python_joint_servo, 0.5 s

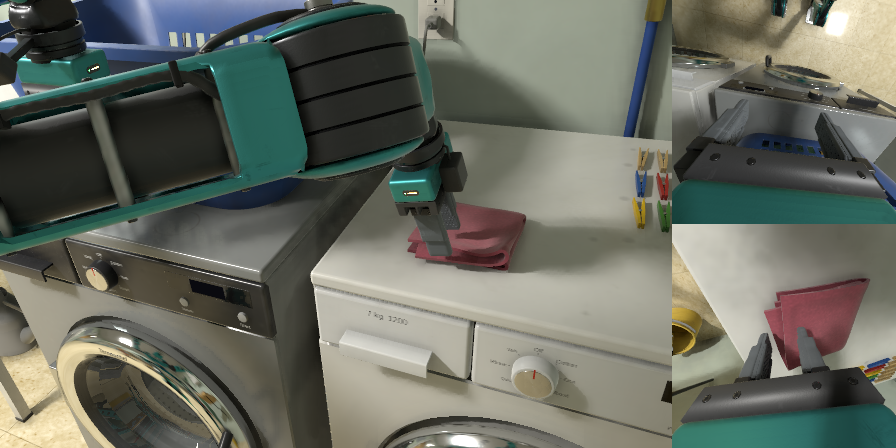R joints 102 54 -122 76 -94 63 -67, 555 -439 895, 21 -20 -96, 98 5 20, 37. L joints 95 9 -83 91 96 -98 83, 409 -33 1024, 0 0 -100, 0 100 0, 94. Torso joints 194. Camera -37 -595 1296, 75 39 -53, 42 -91 -8
right.servo_j([1.772, 0.943, -2.127, 1.318, -1.638, 1.100, -1.176])
right.gripper.move(0.037)
left.servo_j([1.665, 0.156, -1.452, 1.587, 1.667, -1.703, 1.444])
left.gripper.move(0.094)
torso.move(0.194)

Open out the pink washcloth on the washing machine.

right.servo_j([1.742, 0.935, -2.129, 1.305, -1.645, 1.073, -1.165])
